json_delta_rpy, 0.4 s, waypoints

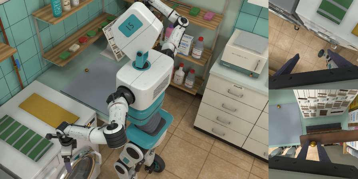R 384 -522 1139, 0 0 -100, -18 -98 0, 35. L 150 517 946, 0 0 -100, 64 -76 -1, 128. Base. Camera -519 990 2254, 38 -60 -71, -82 -57 5

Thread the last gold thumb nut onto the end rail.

{"right": {"position": {"x": -0.1, "y": 0.6, "z": 0.9}, "rotation": {"roll": 0.0, "pitch": -0.2, "yaw": 51.6}}, "left": {"position": {"x": -0.1, "y": 0.0, "z": 0.6}}, "base": {"forward": -0.1, "left": 0.0, "turn_left": 0.0}}
